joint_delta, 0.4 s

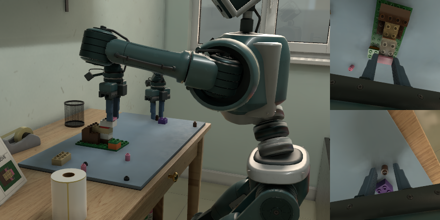R joints 87 69 -100 102 -94 78 -121, 434 -362 32, 0 0 -100, -42 -91 0, 36. L joints 102 18 -103 94 -80 80 -107, 450 27 118, 1 0 -100, -1 -100 0, 31. Torso joints 300. Base. Camera -134 1160 449, 32 -92 -23, -94 -34 4

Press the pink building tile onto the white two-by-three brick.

R500500500499500500500500 L495500497500495495500469 B500500500
